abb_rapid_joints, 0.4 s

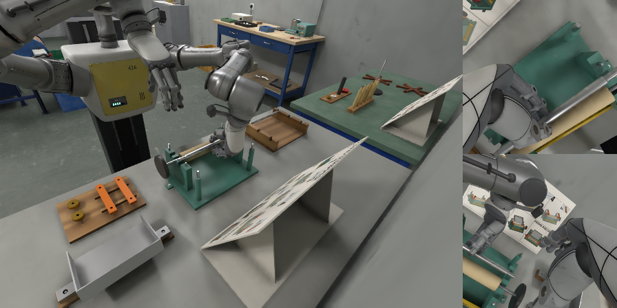R joints 107 50 -56 96 -99 101 -112, 561 -43 302, 0 0 -100, 100 0 0, 104, tips 9 -10 133, 25 112 135, 7 113 135, -11 113 131. L joints 99 37 -79 72 119 -102 56, 622 78 123, -82 2 -57, -57 0 82, 8, tips 16 -35 134, 24 -60 136, 7 -60 136, -11 -60 131. Torso joints 580. Base. Camera 1074 -295 554, -55 56 -62, 67 74 7
T_ROB_R: MoveAbsJ [106.6,49.6,-56.3,96.3,-99.3,101.1,-112.2], vmax, fine, tool0;
T_ROB_R: g_MoveTo 103.7;
T_ROB_R: Set_thumb [8.8,-9.9,133.1];
T_ROB_R: Set_index [24.9,112.2,134.9];
T_ROB_R: Set_middle [6.5,112.7,135.3];
T_ROB_R: Set_ring [-11.4,113.1,131.3];
T_ROB_L: MoveAbsJ [99.0,36.9,-79.3,72.1,118.5,-102.3,55.9], vmax, fine, tool0;
T_ROB_L: g_MoveTo 8.1;
T_ROB_L: Set_thumb [16.1,-35.5,134.2];
T_ROB_L: Set_index [24.3,-59.8,135.5];
T_ROB_L: Set_middle [6.8,-59.8,135.8];
T_ROB_L: Set_ring [-11.3,-59.7,131.2];
Set_torso [579.8];
Set_base [0.0,0.0,0.0];

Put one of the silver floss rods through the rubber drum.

T_ROB_L: MoveAbsJ [98.9,37.1,-79.3,72.1,118.4,-102.4,55.8], vmax, fine, tool0;
T_ROB_L: g_MoveTo 0.0;
T_ROB_L: Set_thumb [15.0,-47.5,130.4];
T_ROB_L: Set_index [23.9,-52.6,133.4];
T_ROB_L: Set_middle [5.8,-54.0,133.4];
T_ROB_L: Set_ring [-11.3,-59.3,131.1];
